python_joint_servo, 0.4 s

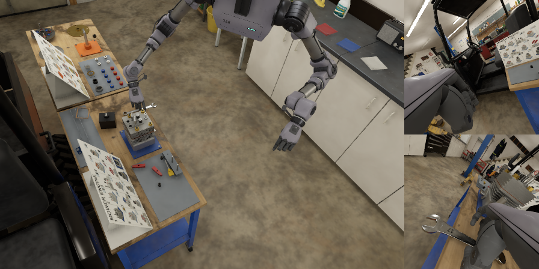R joints -13 37 75 85 -50 -82, 308 -440 8, 3 5 -100, 69 72 6, 29, tips 15 18 109, 24 80 114, 5 43 75, -11 40 66, -27 37 60. L joints -24 41 123 23 -36 23, 435 359 270, 32 -14 -94, -94 9 -34, 0, tips 21 -44 80, 20 -47 125, 5 -44 74, -11 -40 66, -27 -37 60. Torso joints 671. Base. Camera 1263 269 1256, -59 -19 -78, -41 91 9
right.servo_j([-0.235, 0.641, 1.305, 1.490, -0.869, -1.431])
right.gripper.move(0.029)
right.move_thumb(0.015, 0.018, 0.109)
right.move_index(0.024, 0.080, 0.114)
right.move_middle(0.005, 0.043, 0.075)
right.move_ring(-0.011, 0.040, 0.066)
right.move_little(-0.027, 0.037, 0.060)
left.servo_j([-0.427, 0.716, 2.150, 0.405, -0.623, 0.405])
left.gripper.move(0.000)
left.move_thumb(0.021, -0.044, 0.080)
left.move_index(0.020, -0.047, 0.125)
left.move_middle(0.005, -0.044, 0.074)
left.move_ring(-0.011, -0.040, 0.066)
left.move_little(-0.027, -0.037, 0.060)
torso.move(0.671)
base.move(0.000, 0.000, 0.000)

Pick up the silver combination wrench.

right.servo_j([-0.239, 0.633, 1.287, 1.511, -0.822, -1.416])
right.gripper.move(0.016)
right.move_thumb(0.015, 0.025, 0.108)
right.move_index(0.022, 0.069, 0.110)
right.move_ring(-0.012, 0.040, 0.065)
right.move_little(-0.027, 0.038, 0.059)
left.move_thumb(0.021, -0.045, 0.081)
left.move_index(0.021, -0.047, 0.125)
